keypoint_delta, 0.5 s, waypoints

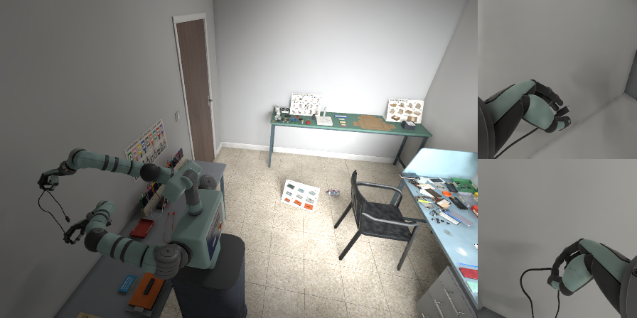R -819 649 747, -31 75 -58, -95 -18 27, 0, tips 15 32 90, 17 42 91, 5 37 54. L -813 946 720, -12 31 -94, 99 0 -13, 22, tips 13 -22 104, 17 -57 105, 4 -56 105. Base. Camera 2147, -1 55 83, 100 1 0

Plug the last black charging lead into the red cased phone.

R500500499504501500496499502t500503499i500496498m500500500 L500500500488500501511500498t500495500i500506500m500508500 B500500500
